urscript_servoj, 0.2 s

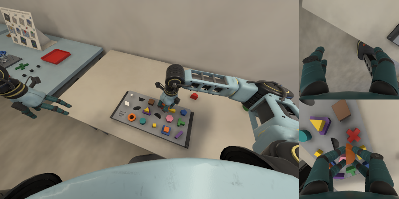R joints 66 47 -76 123 -106 96 -52, 378 -133 85, 0 -1 -100, 57 -82 1, 11, tips 19 -13 130, 19 14 130, -19 13 130, -19 -13 130. L joints 87 91 -83 118 -88 94 -63, 378 399 164, 0 0 -100, 0 -100 0, 112, tips 19 66 131, 19 -66 131, -19 -66 131, -19 66 131. Torso joints 730. Base. Camera 123 -8 561, 55 -7 -83, -13 -99 0
servoj([1.1502, 0.8125, -1.3231, 2.1467, -1.8504, 1.6745, -0.8991]) # right
rq_move(229) # right
set_thumb([0.019, -0.013, 0.130]) # right
set_index([0.019, 0.014, 0.130]) # right
set_middle([-0.019, 0.013, 0.130]) # right
set_ring([-0.019, -0.013, 0.130]) # right
servoj([1.5214, 1.5910, -1.4442, 2.0631, -1.5353, 1.6397, -1.0973]) # left
rq_move(0) # left
set_thumb([0.019, 0.066, 0.131]) # left
set_index([0.019, -0.066, 0.131]) # left
set_middle([-0.019, -0.066, 0.131]) # left
set_ring([-0.019, 0.066, 0.131]) # left
set_torso([0.730])
set_base([0.000, 0.000, 0.0000])

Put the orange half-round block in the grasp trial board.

servoj([1.1351, 0.6795, -1.3766, 2.1382, -1.9047, 1.6715, -0.8785]) # right
rq_move(255) # right
set_thumb([0.019, -0.005, 0.127]) # right
set_index([0.019, -0.002, 0.124]) # right
set_middle([-0.019, -0.001, 0.124]) # right
set_ring([-0.019, 0.001, 0.124]) # right
servoj([1.5216, 1.5920, -1.4441, 2.0640, -1.5343, 1.6392, -1.0972]) # left
set_base([0.000, 0.000, 0.0003])
